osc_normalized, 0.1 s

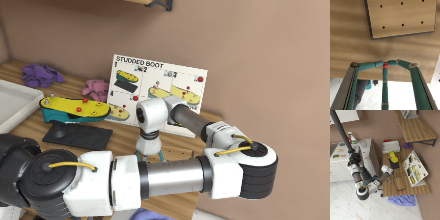R 407 -274 36, 0 0 -100, -47 -88 0, 14, tips 0 -12 198, 12 7 199, -11 7 199. Camera -238 -471 840, 78 19 -60, 29 -95 8

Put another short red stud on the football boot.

[0.002, 0.002, 0.043, 0.001, 0.001, 0.063, 1.00, 0.000, 0.000, 0.000, 0.000, 0.000, 0.000, 0.000, 0.000, 0.000]
